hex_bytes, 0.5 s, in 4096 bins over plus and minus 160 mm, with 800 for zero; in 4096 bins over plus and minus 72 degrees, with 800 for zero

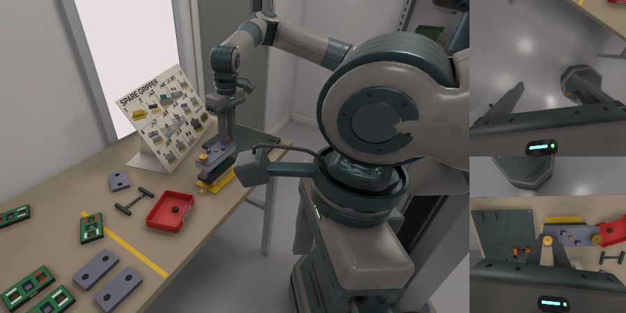R -29 469 755, 0 100 0, -69 0 -72, 23. L 97 328 161, 0 100 0, -3 0 100, 128. Base. Camera 604, 0 59 81, 100 1 0

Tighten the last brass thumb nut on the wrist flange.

8008068027FF7FDE34FFC800800800800800800000800800800
